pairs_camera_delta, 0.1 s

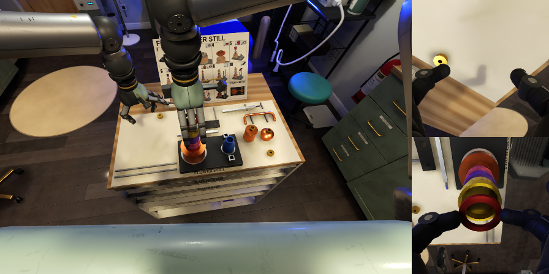R -44 -52 510, 1 55 84, 19 82 -54, 40, tips 0 -30 129, 23 77 145, 0 28 130, -23 78 145. L -246 -87 675, 0 53 85, -74 56 -36, 68, tips 0 44 143, 23 -103 129, 0 -42 145, -23 -102 129. Base. Head -1 57. Camera 1515, 0 -54 -84

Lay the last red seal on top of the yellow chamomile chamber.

R: position x=-5 y=+6 z=+12 rotation rx=+0.1 ry=-0.9 rz=-0.3 grip=-15 thumb thumb_x=+0 thumb_y=+4 thumb_z=-1 index index_x=+0 index_y=+0 index_z=+0 middle middle_x=+0 middle_y=-7 middle_z=-3 ring ring_x=+0 ring_y=-1 ring_z=+0 | L: position x=+1 y=+0 z=+0 rotation rx=+0.0 ry=+0.0 rz=+0.1 grip=-1 thumb thumb_x=+0 thumb_y=+0 thumb_z=+1 index index_x=+0 index_y=+1 index_z=+1 middle middle_x=+0 middle_y=+1 middle_z=+0 ring ring_x=+0 ring_y=+0 ring_z=+0 | base forward=+0 left=+0 turn_left=+0.0 | head pan=-0.1 tilt=-0.1
